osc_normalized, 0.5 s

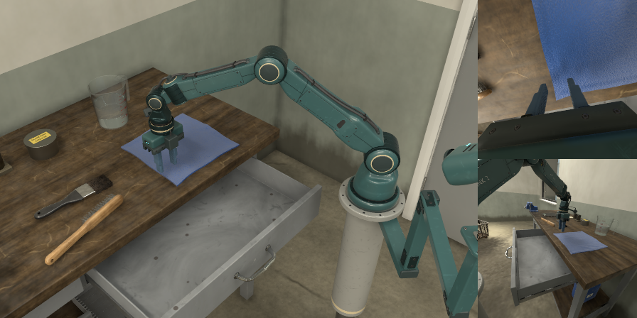R 567 -130 197, 0 0 -100, -71 -70 0, 39. Camera 411 976 1083, -4 -78 -62, -100 5 0

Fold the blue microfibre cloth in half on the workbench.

[0.005, -0.009, -0.042, 0.000, 0.000, 0.000, 0.34]
